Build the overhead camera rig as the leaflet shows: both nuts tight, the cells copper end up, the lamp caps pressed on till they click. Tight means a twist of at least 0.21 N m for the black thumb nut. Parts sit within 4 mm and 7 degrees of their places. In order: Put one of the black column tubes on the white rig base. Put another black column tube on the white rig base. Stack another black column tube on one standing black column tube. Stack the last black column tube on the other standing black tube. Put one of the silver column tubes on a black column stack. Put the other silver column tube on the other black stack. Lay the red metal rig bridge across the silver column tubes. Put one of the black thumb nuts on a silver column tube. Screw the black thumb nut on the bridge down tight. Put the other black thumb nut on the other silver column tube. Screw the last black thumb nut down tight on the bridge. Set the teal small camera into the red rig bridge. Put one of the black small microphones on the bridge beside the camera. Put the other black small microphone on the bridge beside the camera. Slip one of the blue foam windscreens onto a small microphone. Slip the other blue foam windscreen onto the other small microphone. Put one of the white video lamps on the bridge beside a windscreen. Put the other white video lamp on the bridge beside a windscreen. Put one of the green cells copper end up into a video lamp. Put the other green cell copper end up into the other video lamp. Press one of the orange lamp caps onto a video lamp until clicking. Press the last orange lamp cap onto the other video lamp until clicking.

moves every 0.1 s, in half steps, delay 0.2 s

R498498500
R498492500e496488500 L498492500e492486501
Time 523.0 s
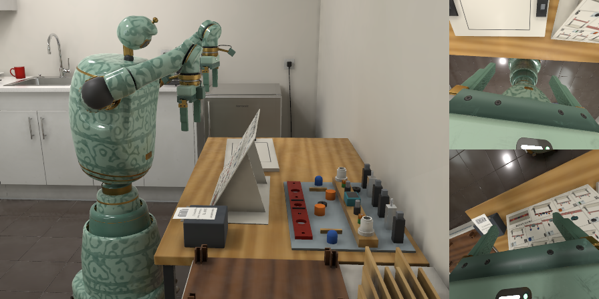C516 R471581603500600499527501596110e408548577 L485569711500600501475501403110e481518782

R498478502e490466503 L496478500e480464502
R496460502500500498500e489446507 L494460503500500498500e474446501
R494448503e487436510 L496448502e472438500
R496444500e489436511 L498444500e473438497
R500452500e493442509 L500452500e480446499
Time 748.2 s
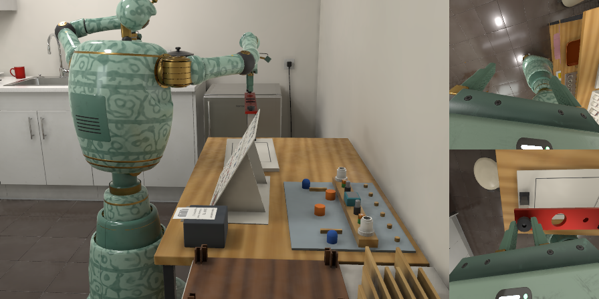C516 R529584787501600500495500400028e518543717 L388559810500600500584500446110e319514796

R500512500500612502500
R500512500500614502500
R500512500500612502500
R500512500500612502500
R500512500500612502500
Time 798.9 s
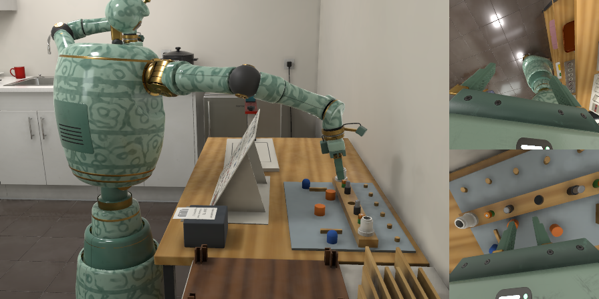C516 R589621597520598498488500401034e512542578 L393559775500600500581500441110e325515766

hold
hold
hold
R512502500
R528506503
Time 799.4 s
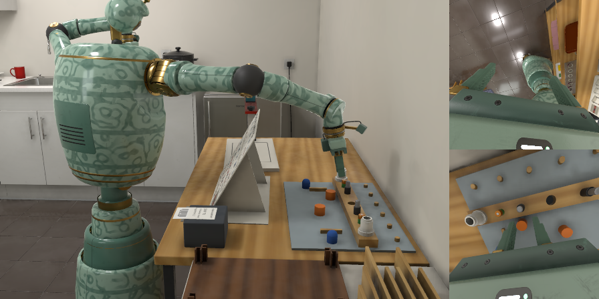C516 R590621601520598498490500400034e515542582 L390559775500600500582500443110e320515763

R534508504
R530506503498498498500
R518504501
hold
hold
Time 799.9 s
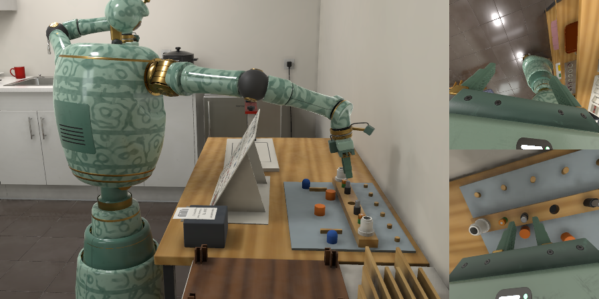C516 R597623602521598498491500400034e518546587 L391559775500600500582500443110e320515763

hold
R500518498
R500536498498502500500
R502550500
R502554500
R500546498
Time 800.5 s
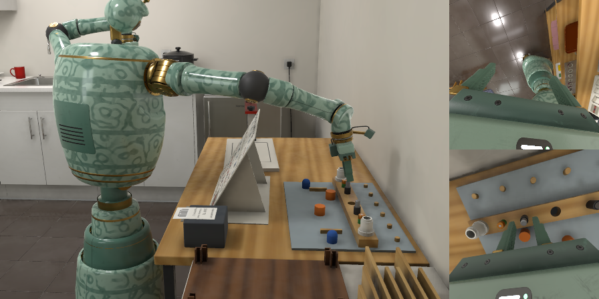C516 R597627601521598497491499400034e520548589 L390559775500600500582500443110e320515763

R498530498
R498514500
hold
hold
R500498500500500500466
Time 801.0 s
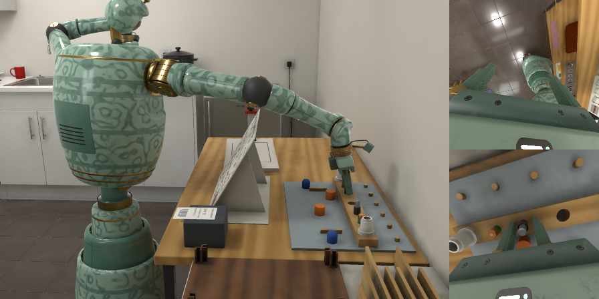C516 R597637601521598497490499400034e522552593 L390559775500600500582500443110e320515763

hold
hold
hold
hold
hold
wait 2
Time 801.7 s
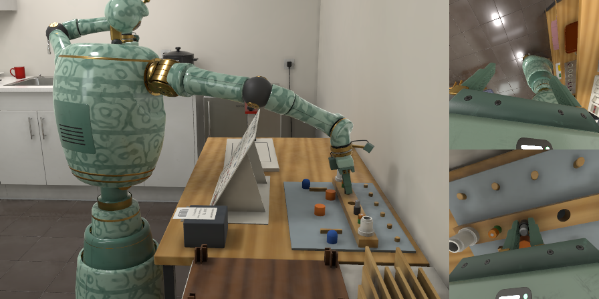C516 R597637602521598497490499400018e522552593 L390559775500600500582500443110e320515763

hold
R500500500
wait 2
R500480500
R498458502
R492440509
R488430524500498500500
R477434553
R466444579
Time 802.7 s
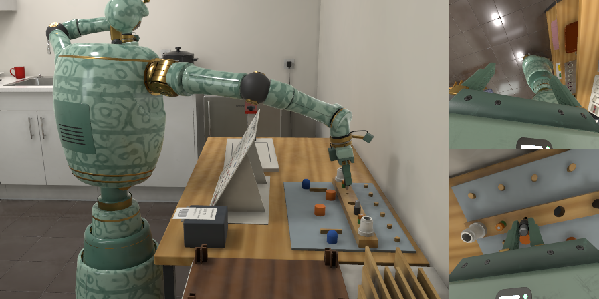C516 R596626604521598497491498400018e519547588 L390559775500600500582500443110e320515763

R459448595
R457450598
R457450596
R457450596500498502500
R457450598
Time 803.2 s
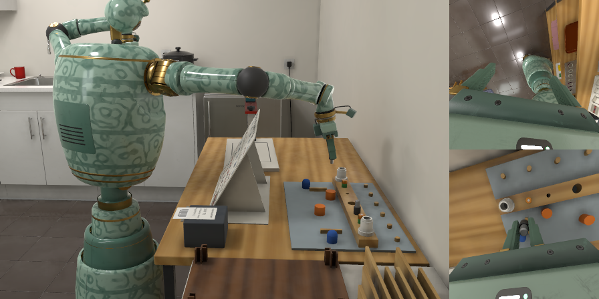C516 R588613625522597496491498400018e518544586 L390559775500600500582500443110e320515763

R456452600
R455452598502498502500
R455454596
R453454595
R453454595e528510564
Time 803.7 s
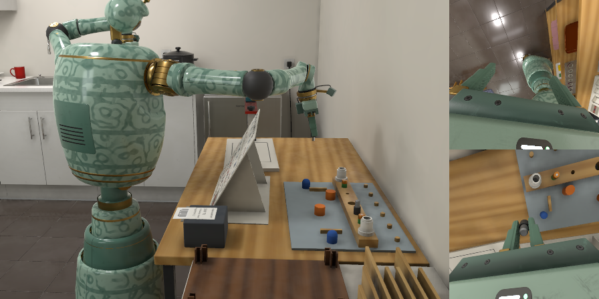C516 R575599653521598497492499400018e523548595 L390559775500600500582500443110e320515763

R453454595e527504570
R453456595500498500500
R451458595
R450458593
R448458592
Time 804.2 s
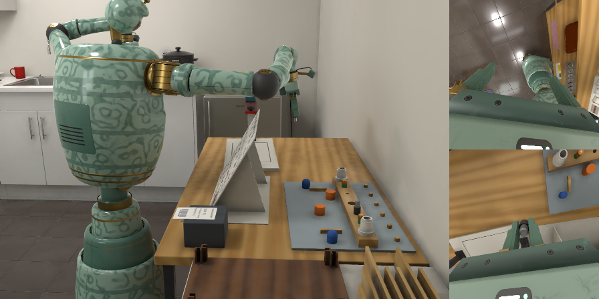C516 R563587679521598498493499400018e530549614 L390559775500600500582500443110e320515763

R448458592500498500500
R447458594
R447458594
R448458592
R448458592
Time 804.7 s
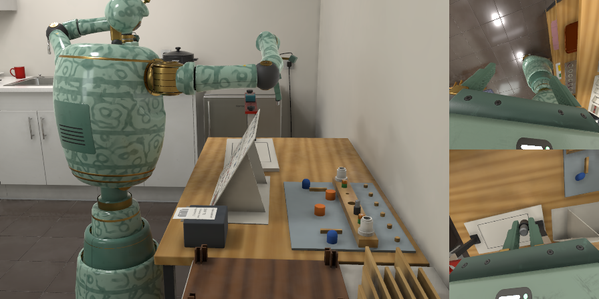C516 R551577702521598498493499400018e531545632 L390559775500600500582500443110e320515763

R450460591
R448462592
R448470591
R451484587500498498500
R451500583
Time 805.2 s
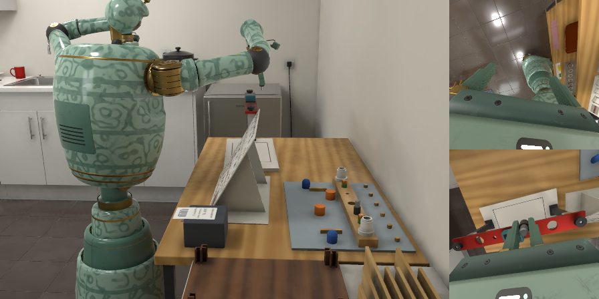C516 R536567730521598498493499400018e523534662 L390559775500600500582500443110e320515763

R452518579502498500500
R457536574
R462546567
R469544550
R478534531
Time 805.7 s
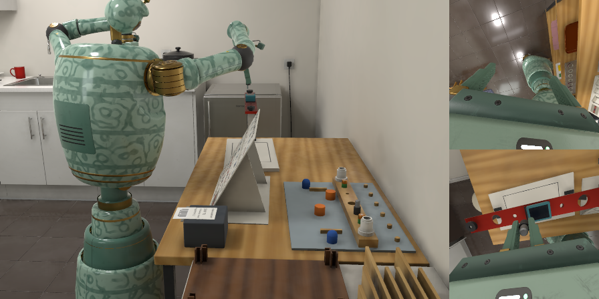C516 R524571749521598498494499400018e513535679 L390559775500600500582500443110e320515763

R492520513
hold
R500500500
hold
hold
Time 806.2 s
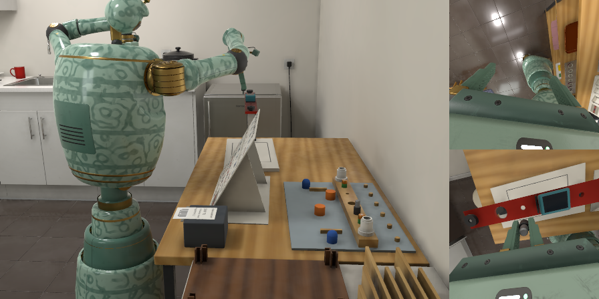C516 R521577755521598498494500400018e508539686 L390559775500600500582500443110e320515763

R511500498
R523502496
R531506495
R533508498
R525510498
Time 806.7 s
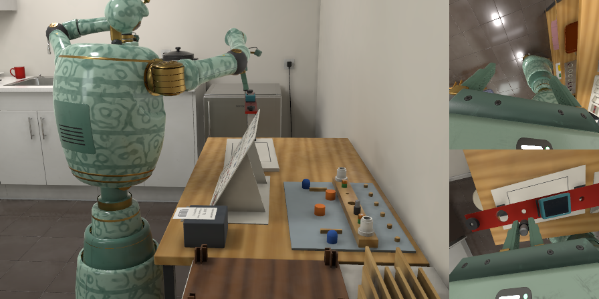C516 R525578755521598498495499400018e508540686 L390559775500600500582500443110e320515763

R511512498
R502508498
R500502498500498500500
R500500498
hold
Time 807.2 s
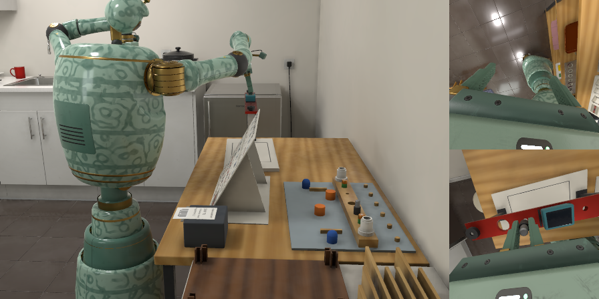C516 R528580755521598498495499400018e509541685 L390559775500600500582500443110e320515763

hold
R500504500
R500508500500502500500
R500510500
R498510500
R498512500
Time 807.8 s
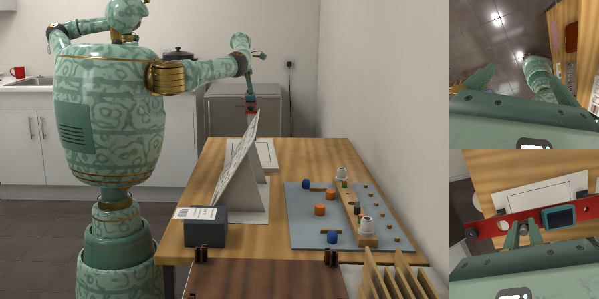C516 R528581755521598498495499400018e509542685 L390559775500600500582500443110e320515763

R500510500
R500510500
R500510500
R500510498
R500506498
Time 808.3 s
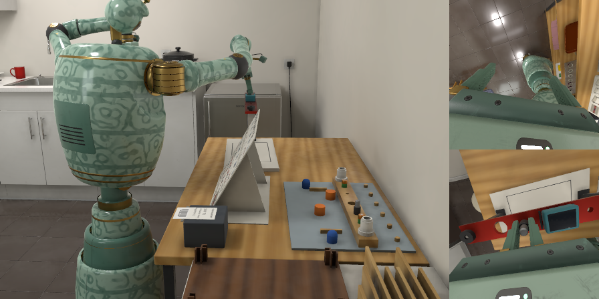C516 R528584755521598498495499400018e509544685 L390559775500600500582500443110e320515763

hold
hold
hold
R500502500500500500514
R500500500500500500511
hold
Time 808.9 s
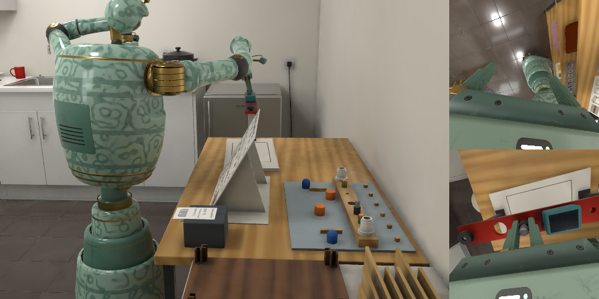C516 R528586754521598498495499400027e509544685 L390559775500600500582500443110e320515763

R498498500
R498496500
R498480500
R500460498
R501438496
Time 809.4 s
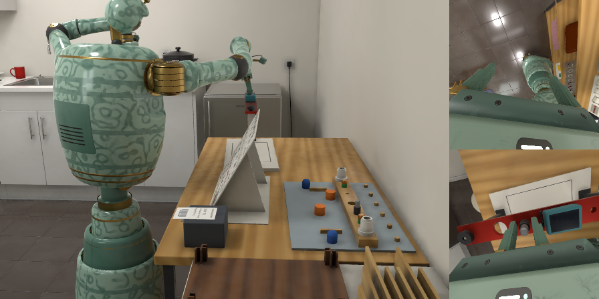C516 R528584755521598498495499400029e509544685 L390559775500600500582500443110e320515763

R504426489
R517444460
R533474427500500500503
R545496402
R549504393
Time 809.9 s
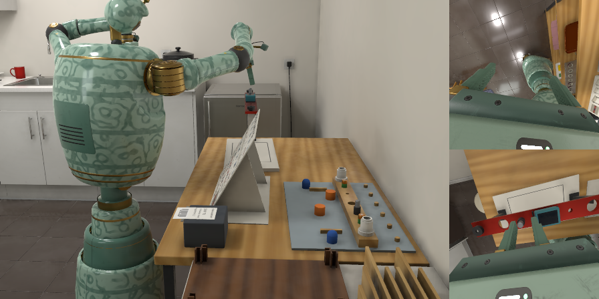C516 R531571749521598498495499400029e510537683 L390559775500600500582500443110e320515763

R545508392
R542514396498502502500
R542520396
R543526394
R538530395
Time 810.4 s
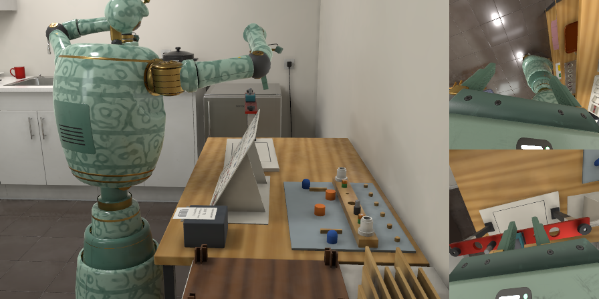C516 R544573719521598499494500400032e528540651 L390559775500600500582500443110e320515763

R536534397
R536538395
R536540395500502502500
R536538397
R536538399
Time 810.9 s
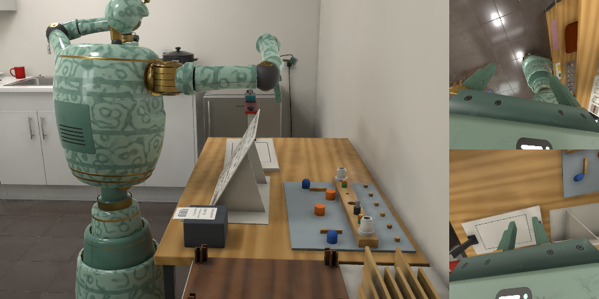C516 R553581694521598498494500400032e531545629 L390559775500600500582500443110e320515763

R536538399
R536538399
R536536399500502500500
R538536399
R536536399
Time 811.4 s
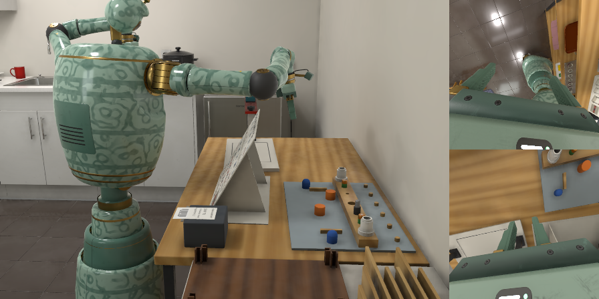C516 R563591667521598498493499400032e527548604 L390559775500600500582500443110e320515763

R536538399
R536538399502502500500
R536538399
R536536399
R538536399
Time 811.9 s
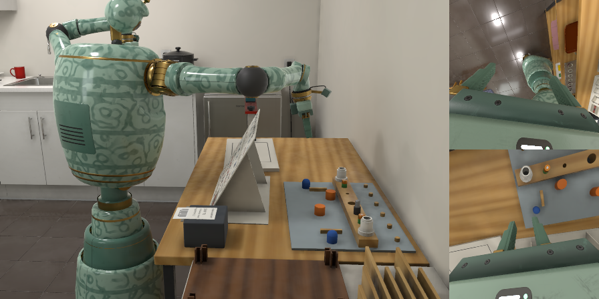C516 R572601639520598498492500400032e517543585 L390559775500600500582500443110e320515763

R538536397
R536536399500502498500
R536536399
R535536401
R535536403
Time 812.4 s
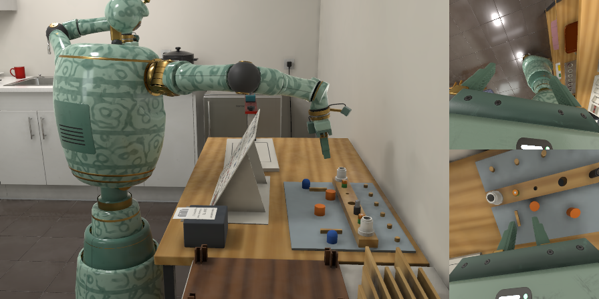C516 R583612609520598498491500400032e511539577 L390559775500600500582500443110e320515763

R534534410
R526526429
R518516454500502498500
R510506479
hold
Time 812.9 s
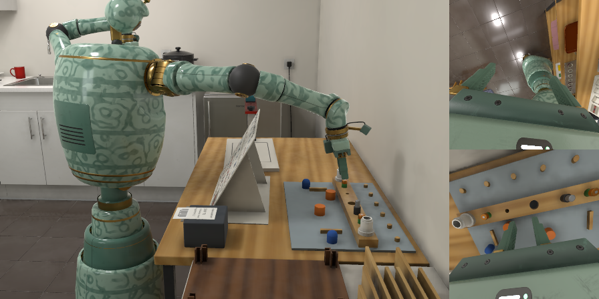C516 R591620588520598498491500400032e512542579 L390559775500600500582500443110e320515763

hold
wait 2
R500500500
R500502502
hold
hold
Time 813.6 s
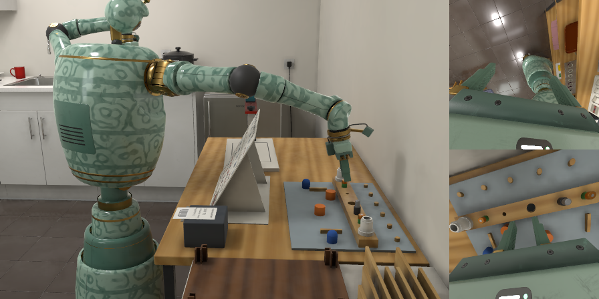C516 R591620587521598498491500400032e512542579 L390559775500600500582500443110e320515763

hold
B497499500
B490494500
B480489501
R499500494 B471484501
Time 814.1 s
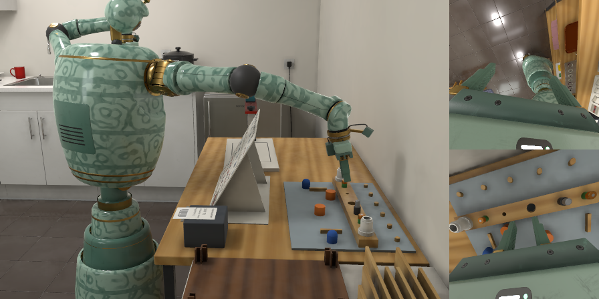C516 R591621587521598498491500400032e512542579 L390559774500600500582500443110e320515763

B465482500
B464481500
B468483500
B475487500
B485492500
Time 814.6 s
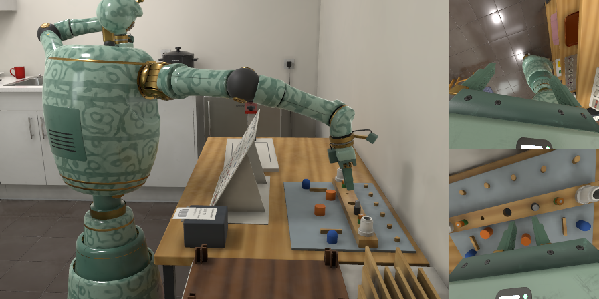C516 R588621566521598498491500400032e510542558 L387558753500600500582500443110e317515742

hold
hold
hold
hold
hold
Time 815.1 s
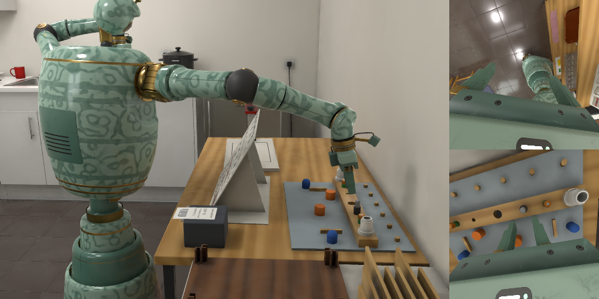C516 R588621563521598498491500400032e509542554 L387559750500600500582500443110e317515738

hold
hold
hold
hold
R511504498
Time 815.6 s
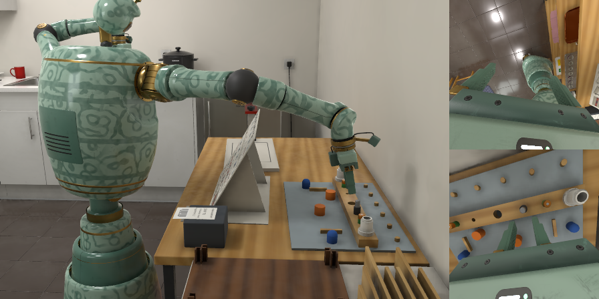C516 R588621563521598498491500400032e509542554 L387559750500600500582500443110e317515738

R523510496
R529514497
R527512497
R517506497
hold
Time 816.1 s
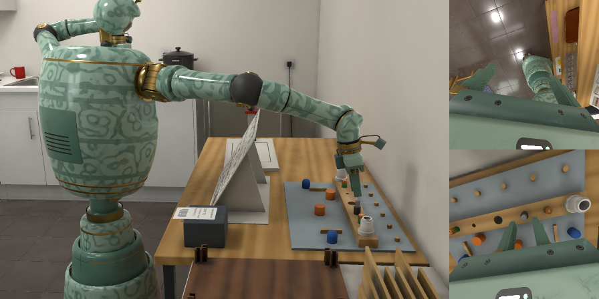C516 R592623562520598498491500400032e512545558 L387559750500600500582500443110e317515738

hold
hold
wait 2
R500500498
hold
hold
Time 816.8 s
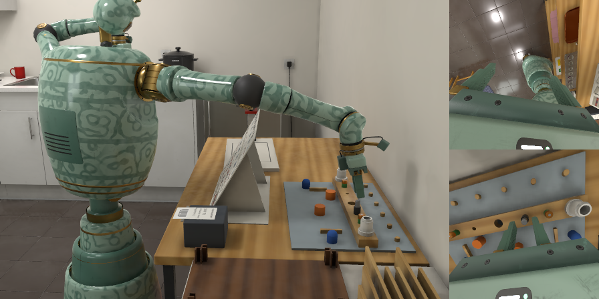C516 R594623562520598498491500400032e514547560 L387559750500600500582500443110e317515738

hold
R498516498498500500500
R496536499
R498550500498500500500
R500554500
R500544500
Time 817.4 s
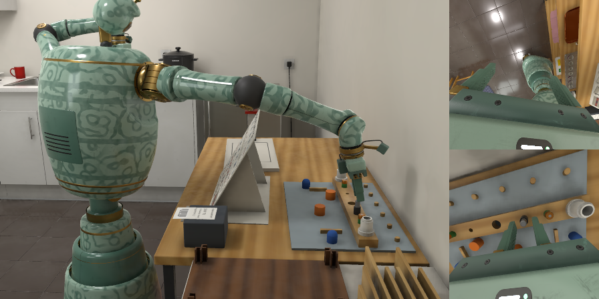C516 R594629561521598497491499400032e516549563 L387559750500600500582500443110e317515738

R500530500
R498514500
hold
hold
hold
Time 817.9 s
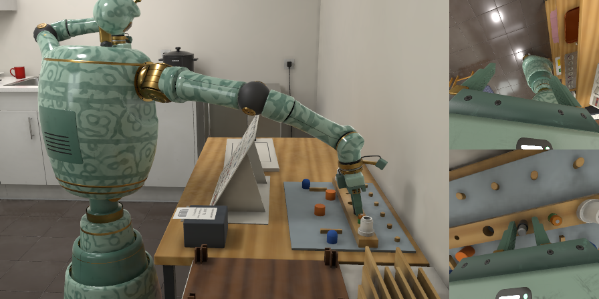C516 R594637561520598497491499400032e517552566 L387559750500600500582500443110e317515738

R500500498500500500468
hold
hold
hold
hold
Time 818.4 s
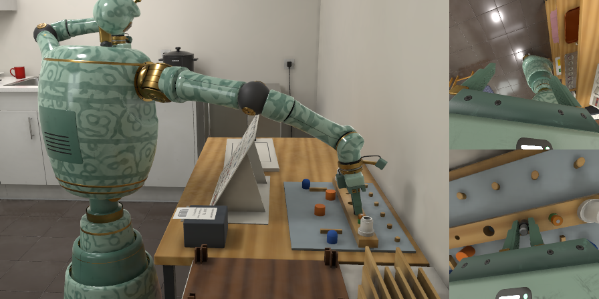C516 R594637562521598497491499400018e518552566 L387559750500600500582500443110e317515738

hold
R498482498
R498462500
R494442509
R488432522
R475438552
R464450581
